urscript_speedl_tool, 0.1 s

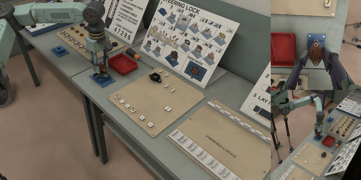R -152 610 819, 0 100 0, -72 0 -70, 42. Base. Camera 682, 0 68 73, 100 0 0

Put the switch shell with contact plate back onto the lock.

speedl(in_tool([0.000, 0.000, 0.000, 0.00, 0.00, 0.00]), a=5)
rq_move(144)
set_base([0.000, 0.000, 0.00])
